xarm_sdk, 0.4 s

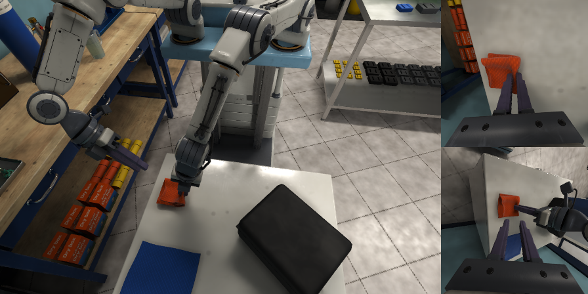R 810 -191 1018, 0 53 -85, 0 85 53, 22. L 808 -91 885, 2 -26 -97, -4 97 -26, 8. Camera 1071 99 1533, -57 -13 -81, -18 98 -3
right.set_servo_cartesian([809.8, -191.1, 1017.8, 148.1, 0.0, 179.8])
right.set_gripper_position(239)
left.set_servo_cartesian([807.9, -90.8, 884.9, -165.2, 0.5, -177.7])
left.set_gripper_position(87)

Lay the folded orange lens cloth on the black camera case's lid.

right.set_servo_cartesian([809.8, -190.8, 1018.0, 148.1, 0.0, 179.8])
left.set_servo_cartesian([817.7, -68.1, 983.0, -163.9, 0.8, -173.1])
left.set_gripper_position(66)
